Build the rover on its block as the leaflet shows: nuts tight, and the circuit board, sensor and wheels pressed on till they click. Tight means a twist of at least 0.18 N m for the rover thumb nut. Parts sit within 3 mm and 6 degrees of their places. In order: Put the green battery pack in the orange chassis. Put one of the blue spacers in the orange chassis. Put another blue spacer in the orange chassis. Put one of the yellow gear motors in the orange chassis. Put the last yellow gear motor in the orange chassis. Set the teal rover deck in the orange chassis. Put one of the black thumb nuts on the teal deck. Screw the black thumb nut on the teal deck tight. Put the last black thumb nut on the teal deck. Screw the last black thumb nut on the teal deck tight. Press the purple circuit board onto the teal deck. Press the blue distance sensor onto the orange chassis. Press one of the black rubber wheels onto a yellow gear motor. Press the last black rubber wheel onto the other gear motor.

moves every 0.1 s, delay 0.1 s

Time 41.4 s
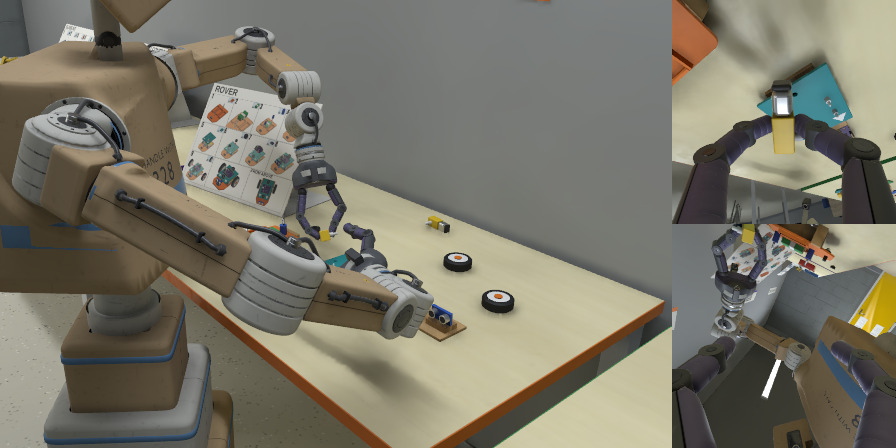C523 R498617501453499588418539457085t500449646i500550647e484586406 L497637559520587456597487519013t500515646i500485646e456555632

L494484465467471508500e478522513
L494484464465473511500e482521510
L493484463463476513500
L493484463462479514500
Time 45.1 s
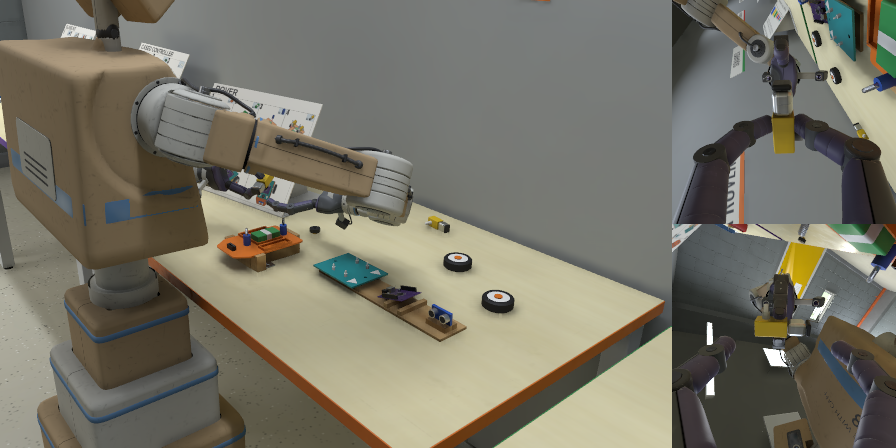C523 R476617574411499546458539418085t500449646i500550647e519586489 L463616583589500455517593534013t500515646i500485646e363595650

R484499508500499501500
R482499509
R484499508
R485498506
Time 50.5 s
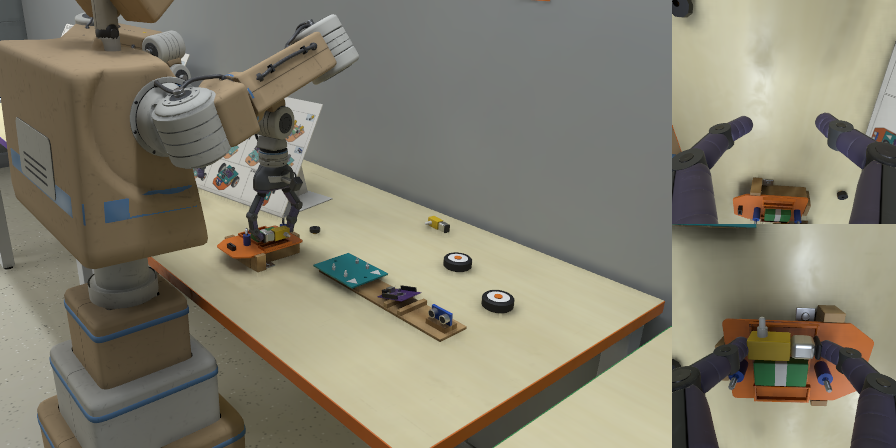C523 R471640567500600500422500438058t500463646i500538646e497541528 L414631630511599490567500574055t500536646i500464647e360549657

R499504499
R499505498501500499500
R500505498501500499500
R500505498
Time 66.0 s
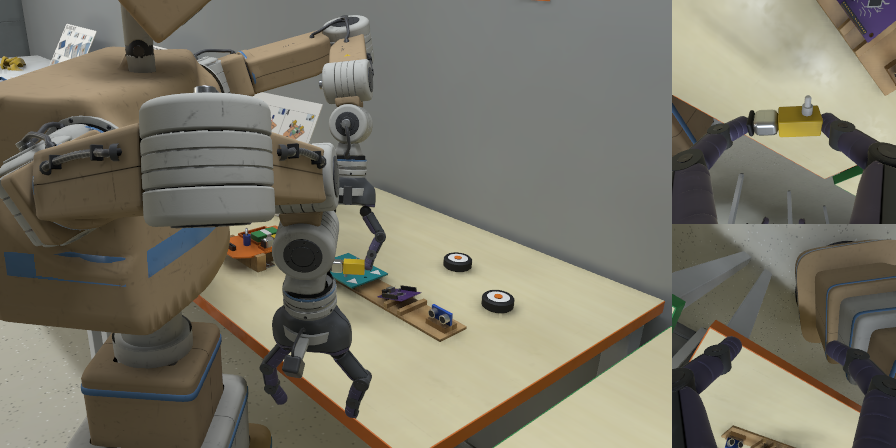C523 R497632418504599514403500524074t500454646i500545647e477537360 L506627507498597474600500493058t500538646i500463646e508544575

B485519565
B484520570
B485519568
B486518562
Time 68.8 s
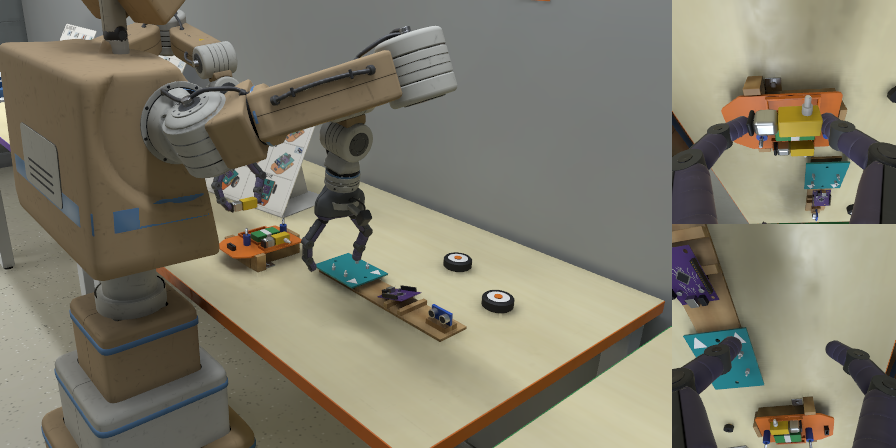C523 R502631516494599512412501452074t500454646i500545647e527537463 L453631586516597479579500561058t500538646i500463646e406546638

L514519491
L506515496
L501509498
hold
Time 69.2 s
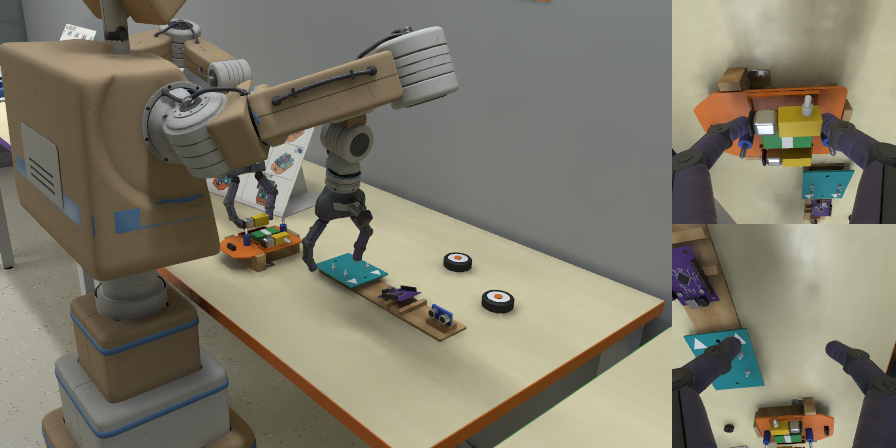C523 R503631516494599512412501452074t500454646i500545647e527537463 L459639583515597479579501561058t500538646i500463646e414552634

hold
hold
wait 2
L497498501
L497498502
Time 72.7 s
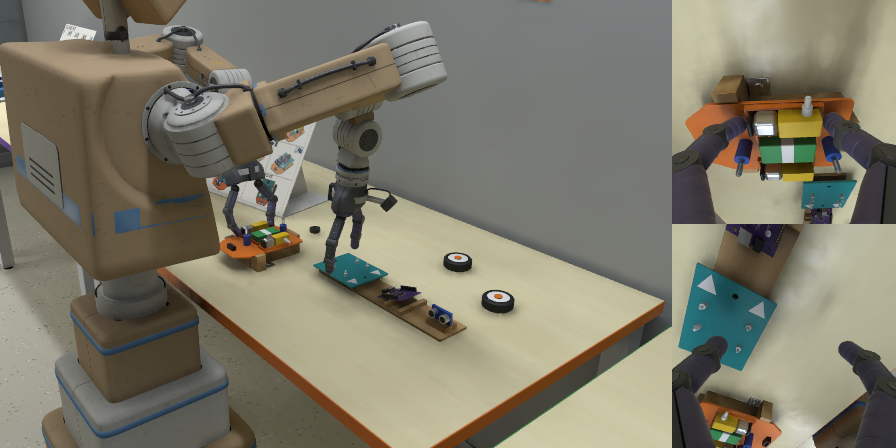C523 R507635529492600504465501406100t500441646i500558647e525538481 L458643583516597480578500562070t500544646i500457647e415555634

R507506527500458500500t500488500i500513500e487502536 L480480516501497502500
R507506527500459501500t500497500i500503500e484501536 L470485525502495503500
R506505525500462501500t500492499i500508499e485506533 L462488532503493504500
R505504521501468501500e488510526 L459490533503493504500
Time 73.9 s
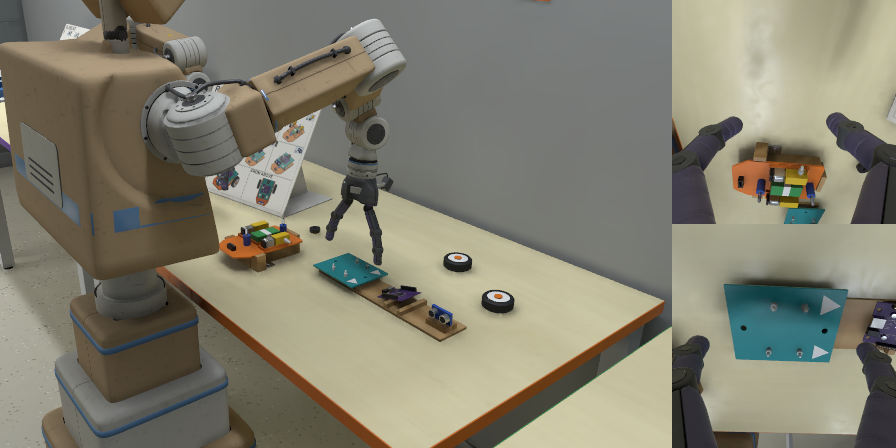C523 R513640548490599492563500422126t500425646i500574646e515541507 L430631607511599490567500575074t500546646i500455647e384545646

hold
hold
L500498498
L501498497
hold
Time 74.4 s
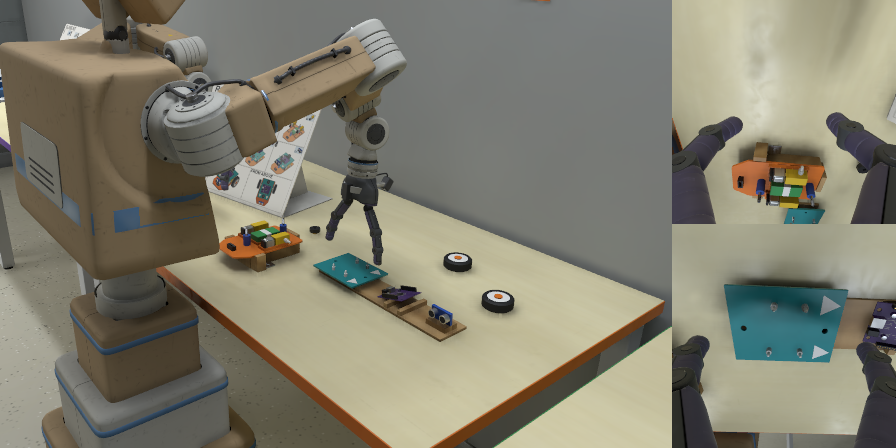C523 R513640548491599493563500422126t500425646i500574646e515540506 L430631607511599490567500575074t500546646i500455647e384545646

hold
hold
R499508498e503511501
R498516497e505518501
R498518496e505520501
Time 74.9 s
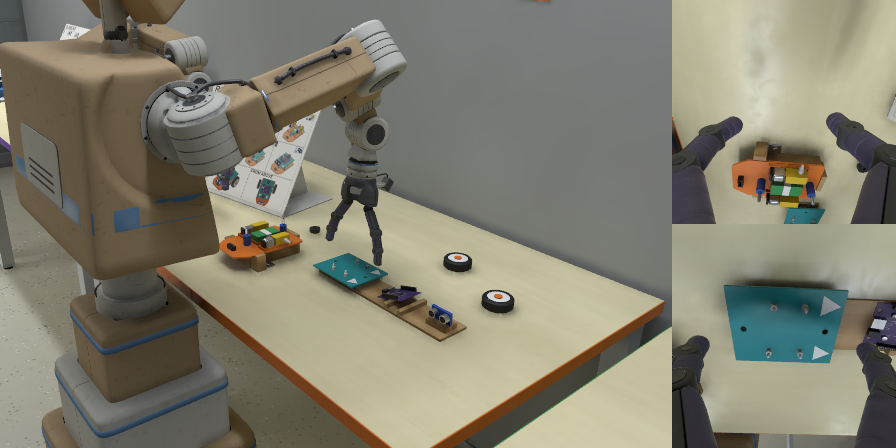C523 R512641548490599493563500422126t500425646i500574646e515542506 L430631607511599490567500574074t500546646i500455647e384545646

R498516497e503516502
R498514497e501511503
R497512498t500506500i500493500
R498507498t500509501i500496501
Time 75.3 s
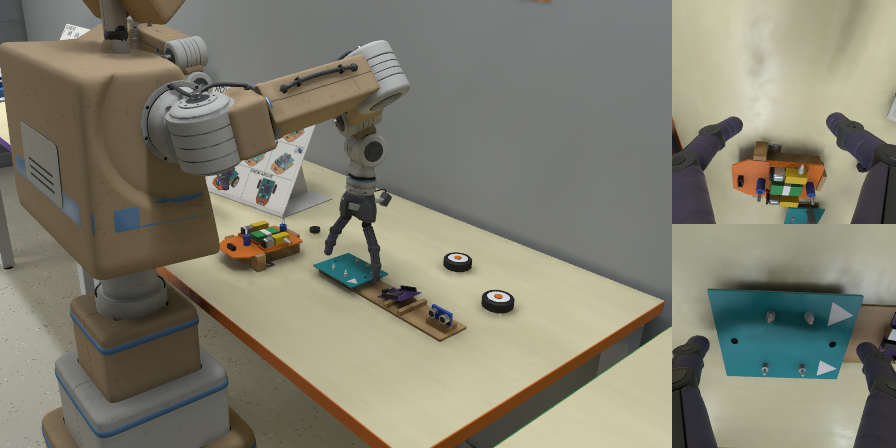C523 R512648547490599493563500422126t500425646i500574646e517549507 L430631607511599490567500574074t500546646i500455647e384545646

Rt500508502i500488503
Rt500500501i500496501
Rt500507502i500485503
Rt500516503i500474504
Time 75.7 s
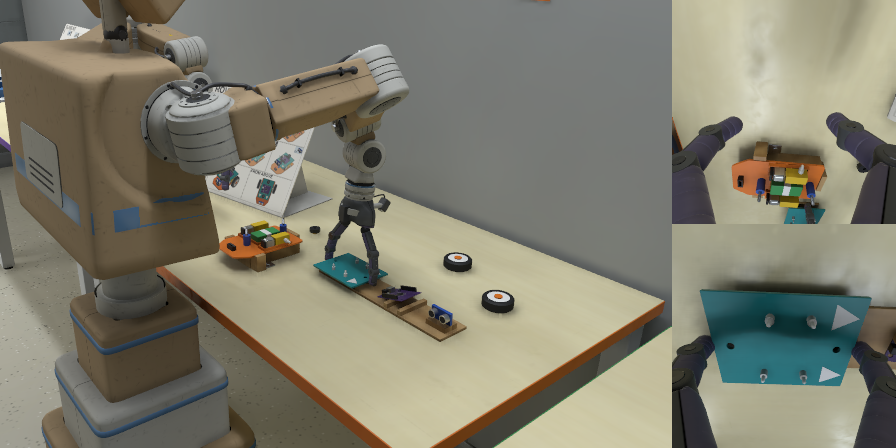C523 R511651547490599492563500422121t500431647i500568647e517550507 L430631607511599490567500574074t500546646i500455647e384545646

R499497499t500521504i500470504
R498485500501502500500
R496472501501507499500t500520503i500470503
R489463505500518499500
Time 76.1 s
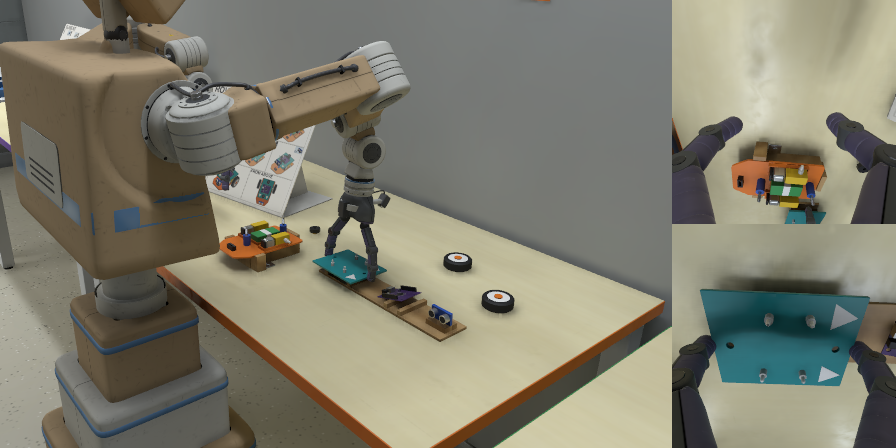C523 R511647547490599494561501421118t500432647i500566648e517548507 L431631607511599490567500574074t500546646i500455647e384545646

R479461510500530499500
R468467517500539499500
R461479521500541499500
R455489525500543499500
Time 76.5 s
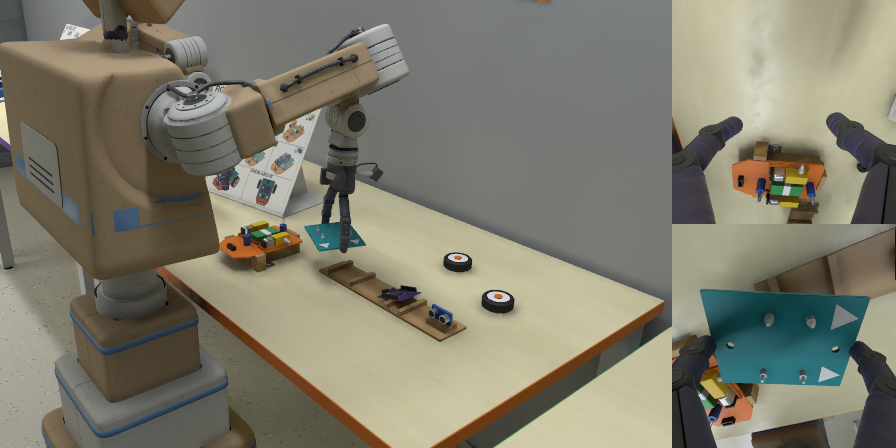C523 R500633554491600499520500402118t500432647i500566648e516541505 L430631607511599490567500574074t500546646i500455647e384545646

R453496527501543500500
R452499527501542501500
R451500527501543501500e475506527
R455499524501539502500e472501525
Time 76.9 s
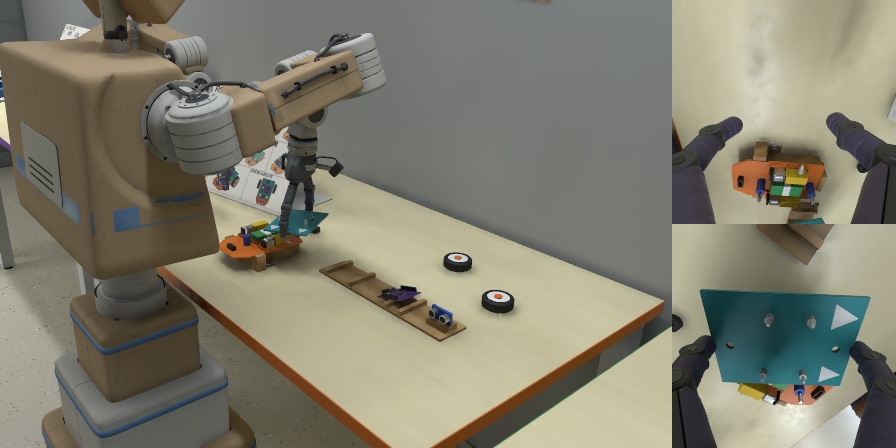C523 R480632566492600505458501409118t500432647i500566648e509545515 L430631607511599490567500574074t500546646i500455647e384545646

R462500520501534502500e475505521
R473505514501524502500e483510515
R484509508501514501500e491510509
R493506502501506501500
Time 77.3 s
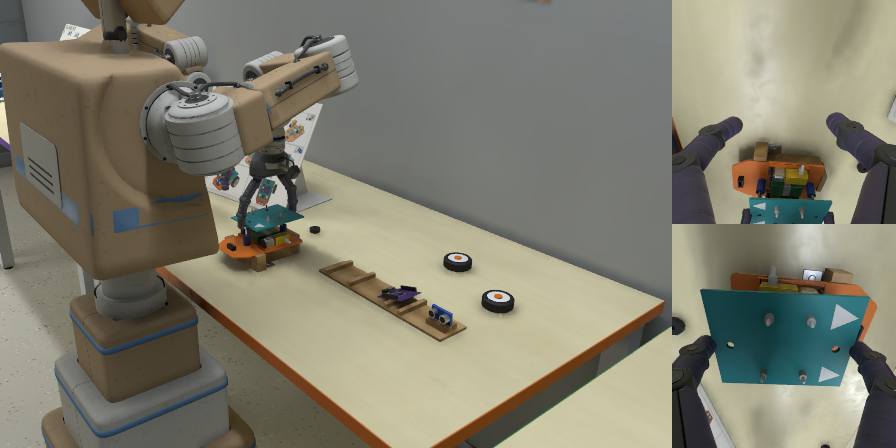C523 R466634575493599508424500435118t500432647i500566648e498547524 L430631607511599490567500574074t500546646i500455647e385545646

hold
R500499499501500500500
hold
hold
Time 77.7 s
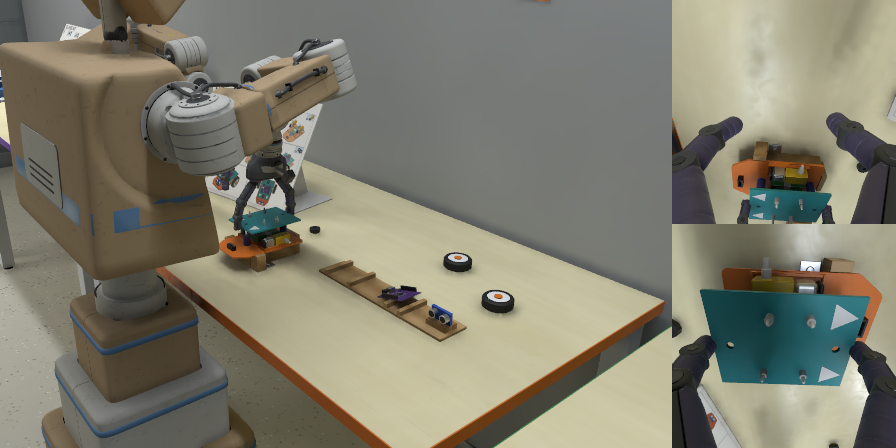C523 R465635576493599510422500438118t500432647i500566648e498549525 L430631607511599490567500574074t500546646i500455647e385545646

hold
R500500497
R500502497500499499500
R500504497
R500504498
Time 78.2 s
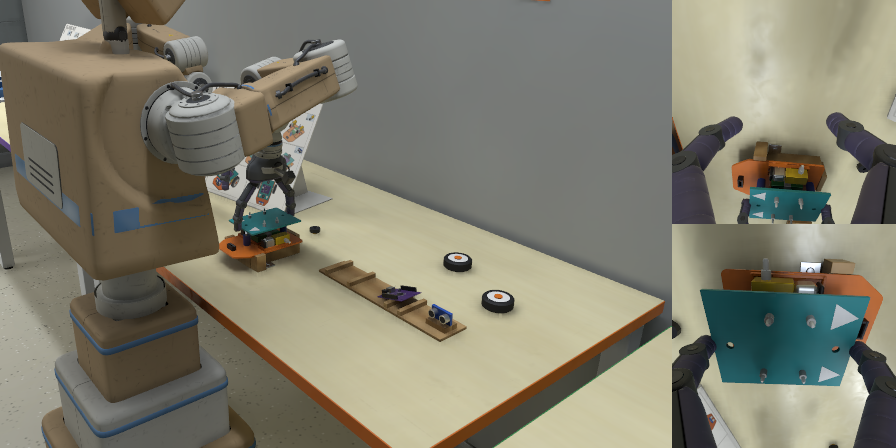C523 R465636576493599510422501437118t500432647i500566648e498549525 L430631607511599490567500574074t500546646i500455647e384545646

R500504499
R500504499
R500505499
R500505499
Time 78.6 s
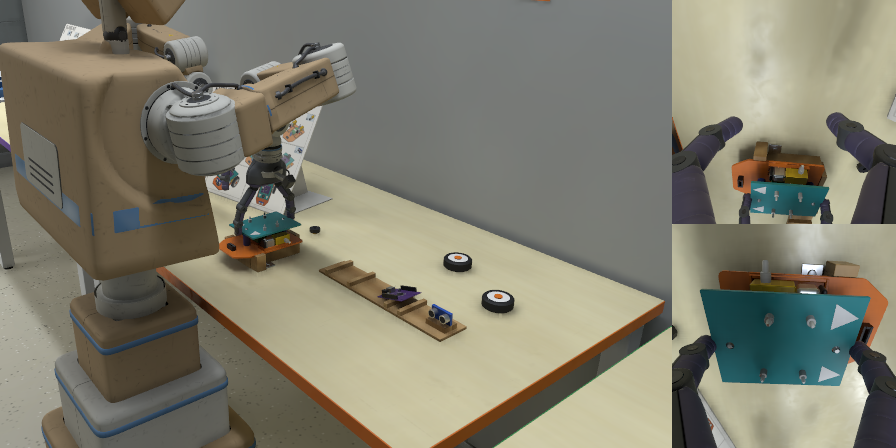C523 R465638576494599509422501437118t500432647i500566648e497551526 L430631607511599490567500574074t500546646i500455647e384545646

R500504498
R500503498
hold
R500498498
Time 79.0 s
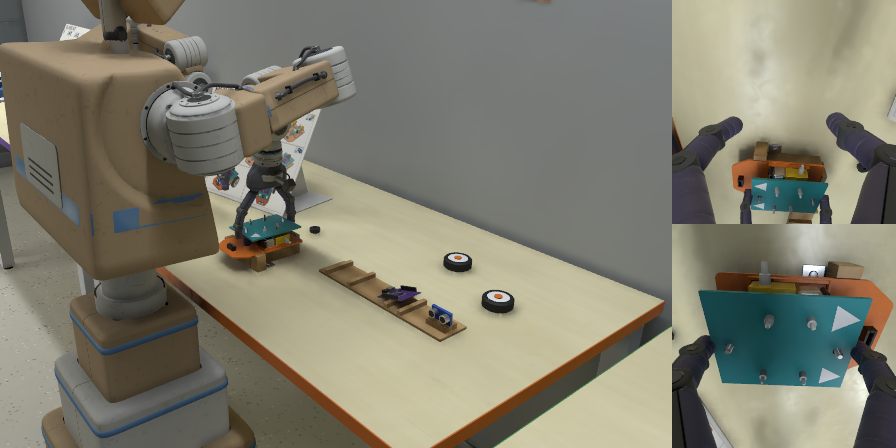C523 R465640576494599510422501437118t500432647i500566647e498552526 L430631607511599490567500574074t500546646i500455647e385545646

hold
hold
hold
hold
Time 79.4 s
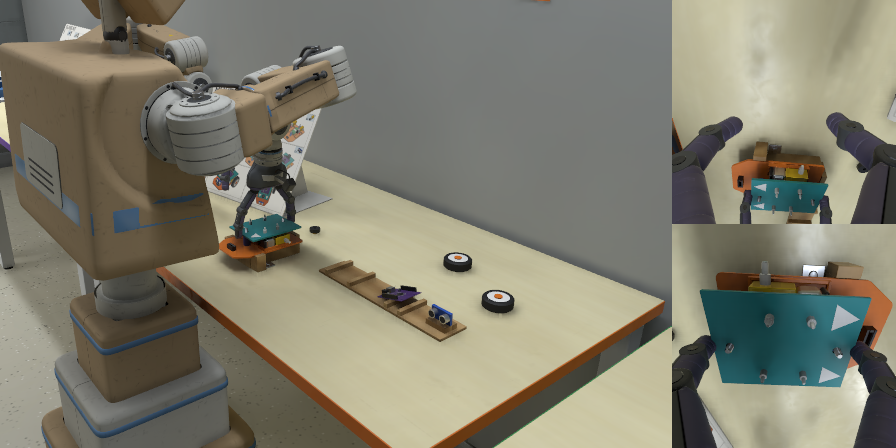C523 R465640576494599509422501437118t500432647i500567647e498552526 L430631607511599490567500574074t500546646i500455647e385545646

hold
R499500499
R499503498
R499505498499500499500
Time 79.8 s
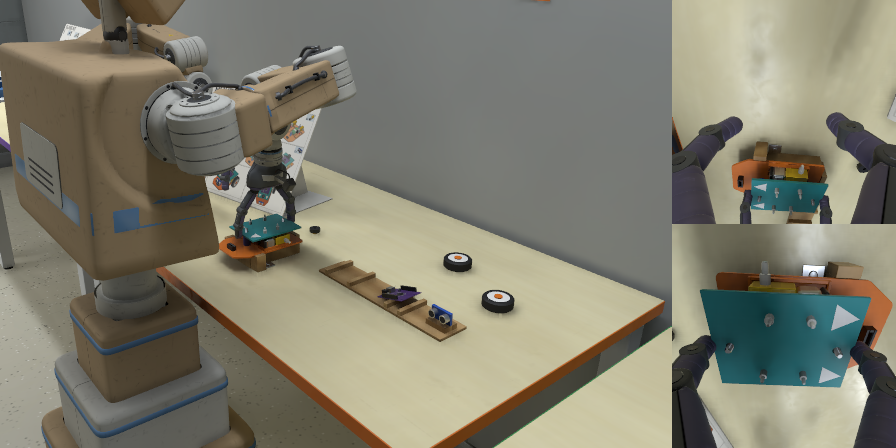C523 R465640576494599509422501437118t500432647i500566647e498552526 L430631607511599490567500574074t500546646i500455647e385545646

hold
hold
R500499499
hold
hold
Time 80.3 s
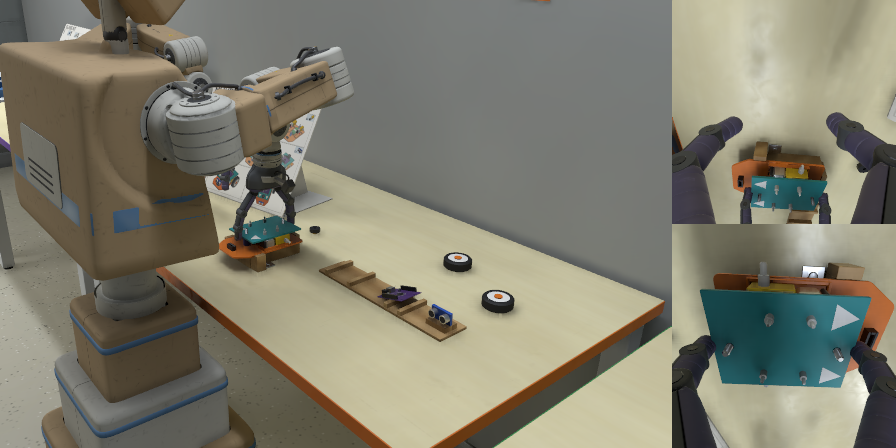C523 R465641576494599508422501437118t500432647i500566647e497552526 L430631607511599490567500574074t500546646i500455647e385545646

hold
R500499498
hold
R500499499
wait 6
Rt500512502i500482503 L511499498501491501500t500498500i500503500
Rt500502501i500497501 L523501497501480501500t500493500i500510500
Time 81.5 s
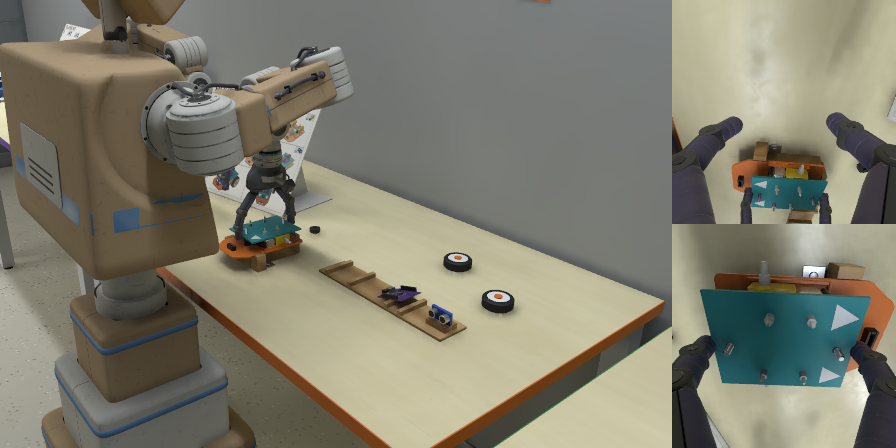C523 R465641576494599508422501437118t500432647i500567647e497552526 L431631607511599490566500575074t500546646i500455647e385545646

Rt500498500i500502500 L535502495501470502500t500497500i500504500
Rt500496500i500503500 L541503494502464502500t500492499i500511499
Rt500495500i500504501 L544503494502461501500t500498500i500504500e546494478
R500497497t500498500i500501500 L546504495502459500500t500492499i500511498e544494475
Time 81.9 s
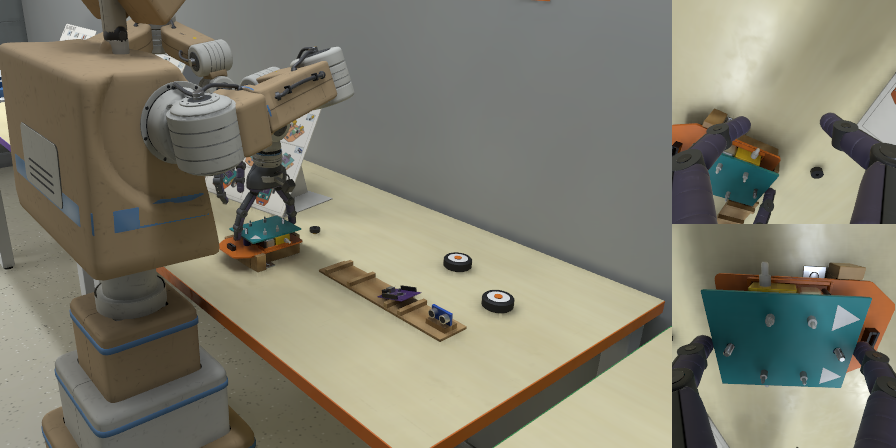C523 R465641576494599508422501437125t500428646i500570647e497552526 L447633605510599497525500597057t500539646i500464646e400545641

R501487494t500499500i500501500 L545503496503460499500t500498500i500503500e541500474
R505479488500501500500t500505499i500497499 L545503496503460498500t500497501i500499501e539504472
R515482473501503500500i500497499e525485479 L545503495502459496500t500499501i500497501e537499467
R525491458501504501500t500509500i500491500e536485467 L544504495503460496500t500500501i500500501
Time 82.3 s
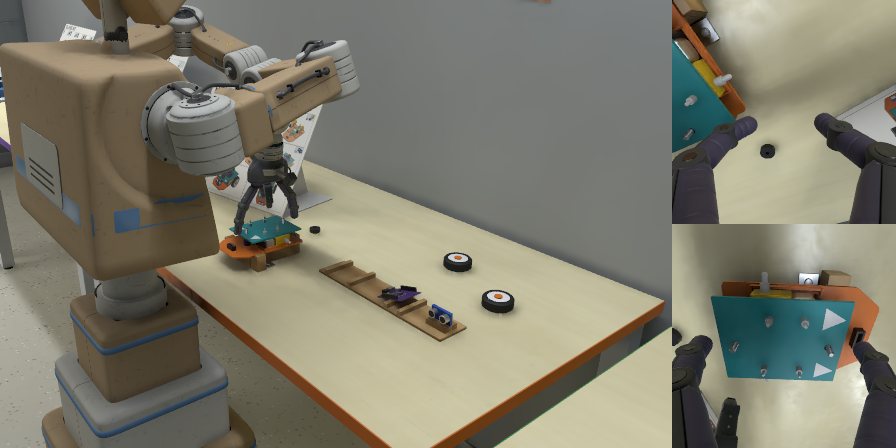C523 R467635572495599509422501438123t500429646i500570647e499549525 L467635604510599506467497594050t500535646i500468646e418544629

R531495449500504501500t500502501i500496501 L544504495503461495500t500496499i500508499
R534497446500504501500t500507502i500489503 L542507496503461495500t500499500i500501500e532513460
R535496444500504501500t500507500i500491500 L536511498503464495500t500493499i500507499e528514460
R535496442499505501500t500509499 L528514498503470495500t500499500i500498500
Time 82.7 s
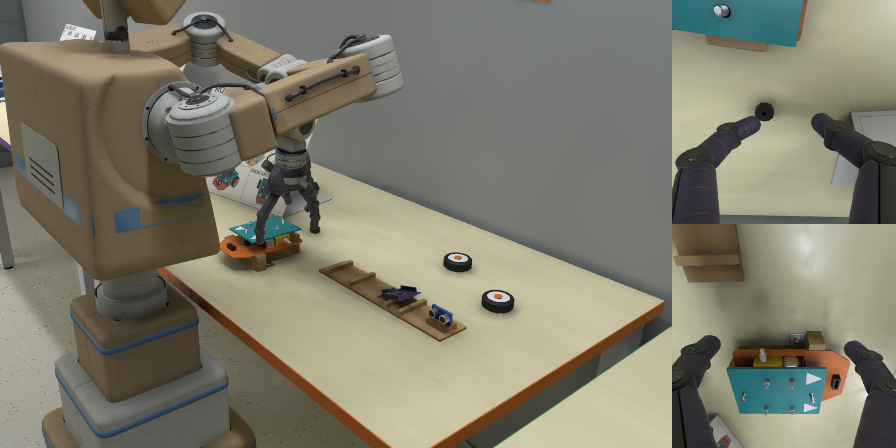C523 R481634551494599511418502443107t500437647i500560649e515545508 L486638603508598516420497560045t500532646i500471646e432547614

R533496444499505501500t500507499i500494498 L515516499502481496500
R532496446499505501500t500506499i500493499 L506516502501490497500
R530496450499504500500t500506499i500497499e514499439 L501511503
R526496457499503500500t500504500 L499503501500499499500
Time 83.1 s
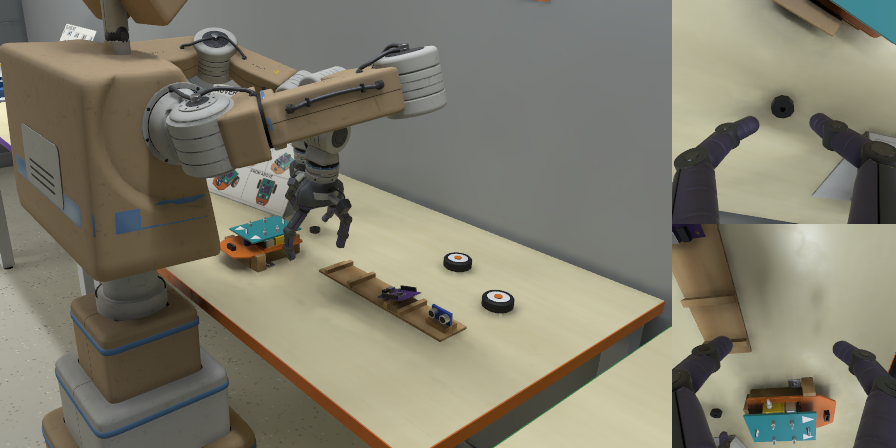C523 R495632528494599512414501449087t500447646i500551647e527545481 L493645603508598520408500538044t500531646i500470646e439554603

R520496467500503500500t500501501i500491500 L499499500
R513497477t500501500i500497500
R507498489499501500500t500502500i500495500
Ri500502500
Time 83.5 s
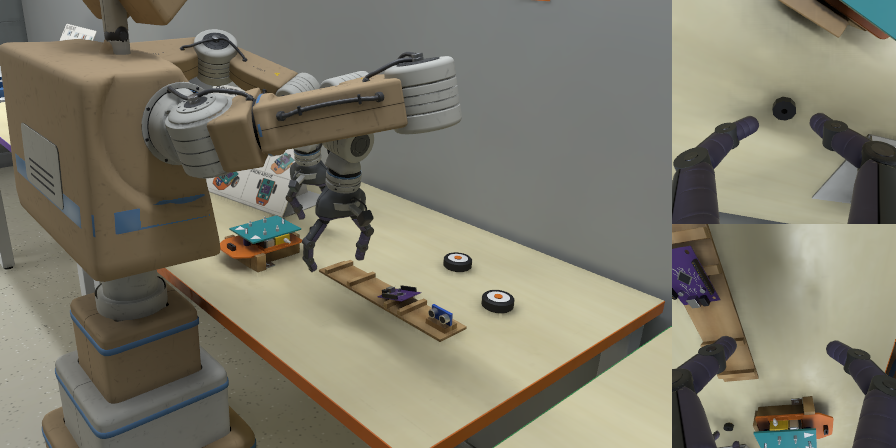C523 R503631515494599513412501452079t500450646i500546647e529545461 L493645603508598520407500538045t500531646i500470646e439555603

R499499500
hold
hold
hold
R498498501 L497499501
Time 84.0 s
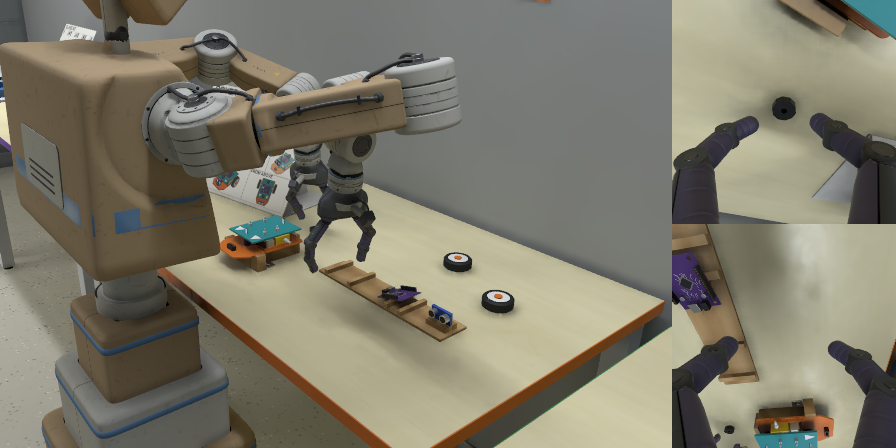C523 R503631515494599512412500452080t500451646i500548647e529545460 L493646603508598520408500538045t500531646i500470646e439555603

R497498502
hold
hold
L498498500
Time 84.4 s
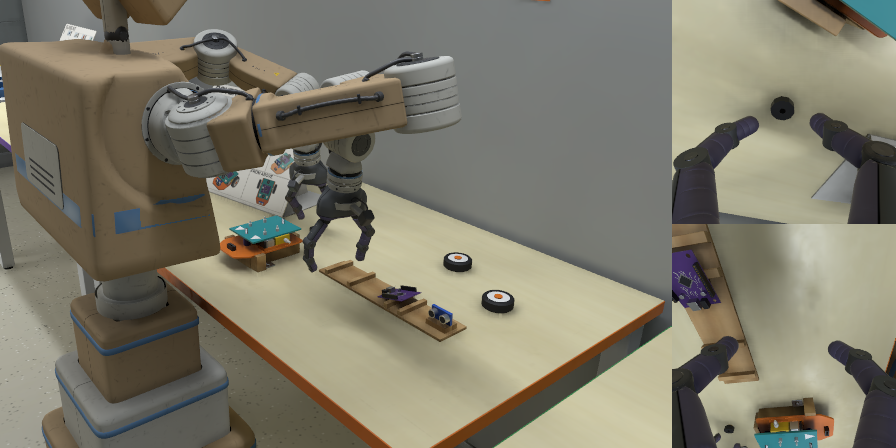C523 R503631515494599512412500452080t500451646i500548647e529545461 L493646604508598520408500538045t500531646i500470646e439555604

hold
L498503501500499500500
L500511502500498500500
L500517503500498500500
L499517503
L499511502
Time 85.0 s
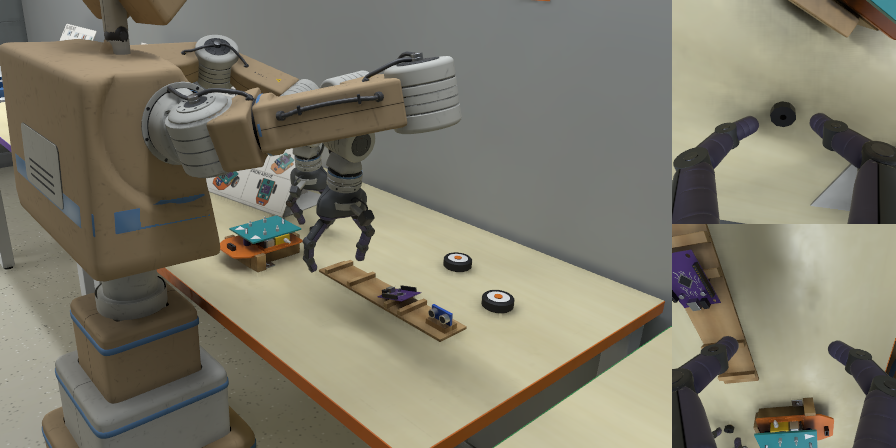C523 R503631515494599512412500452080t500451646i500548647e529545461 L493650604507598520407500536045t500531646i500470646e439559602

L499504501
hold
Lt500494500i500505500
Lt500488500i500511500
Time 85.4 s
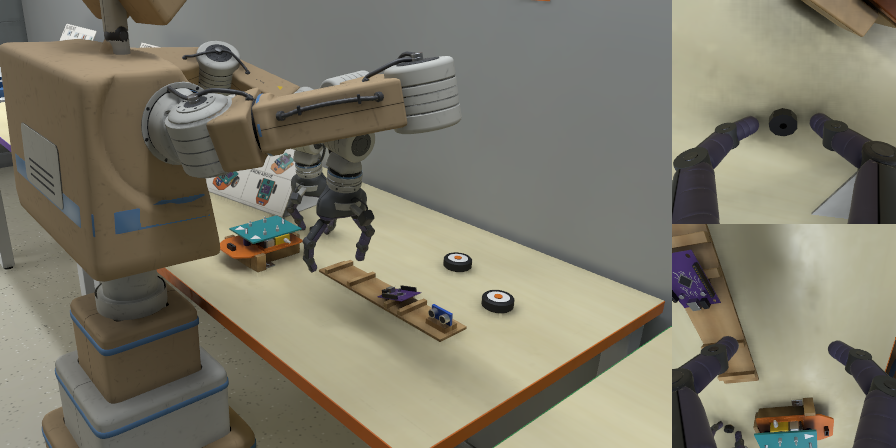C523 R503631515494599512412500452080t500451646i500548647e529545461 L493653605508598520407500536044t500531646i500470646e440561602

L498498500t500488500
L497488499t500488500i500511500
L496475497500499500500t500499500i500501500
L490467488500496500500t500497498i500506498
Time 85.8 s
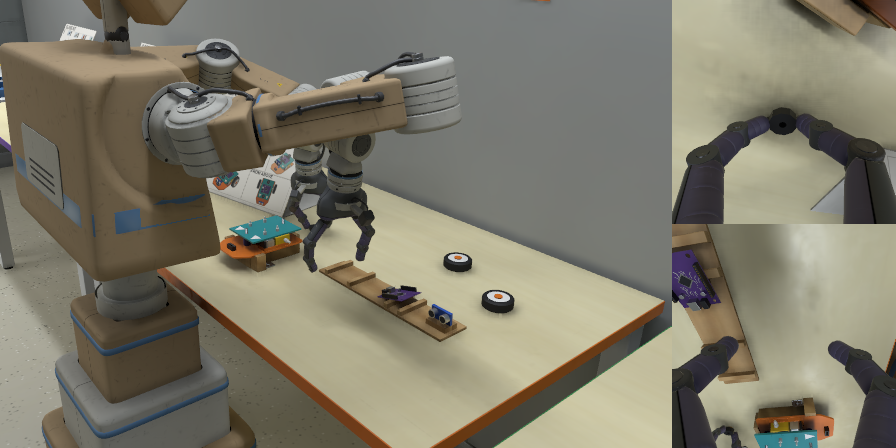C523 R503631515494599512412500452080t500451646i500548647e529545461 L493650605508598520407500536021t500518646i500480647e439560602

L482467477500493500500t500496498i500508497e497469499
L475470467500492500500t500494498e497465494
L470473462500491500500e497468491
L471477464500492501500e498475489
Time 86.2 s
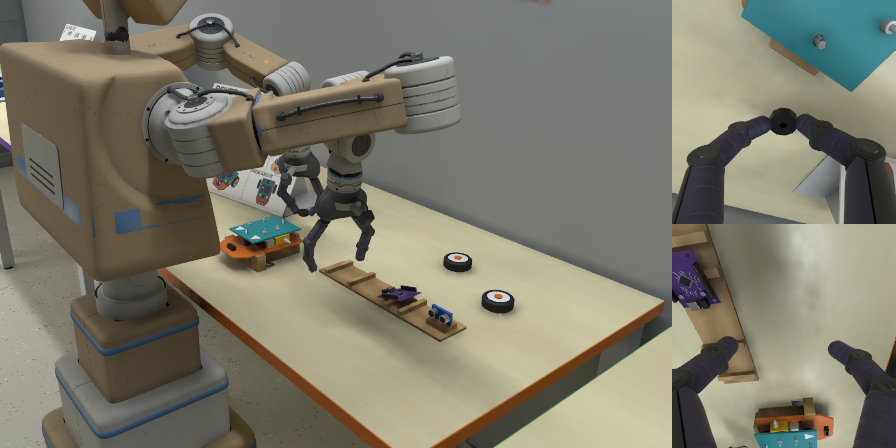C523 R503631515494599512412500452080t500451646i500548647e529545461 L485637594507598521404501527020t500518645i500481646e438547603

L475482470500493501500e498479489
L482493478499495501500e500488490
L489503487499497501500e502497492
L494504494
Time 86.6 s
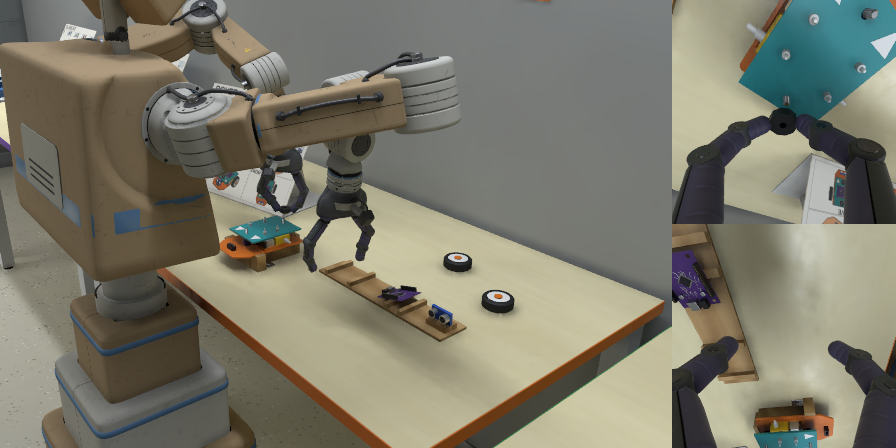C523 R503631515494599512412500452080t500451646i500548647e529545461 L477632584505597522402501519020t500518645i500481646e437538599

hold
hold
hold
L499500500500503500500
L499502501500508499500
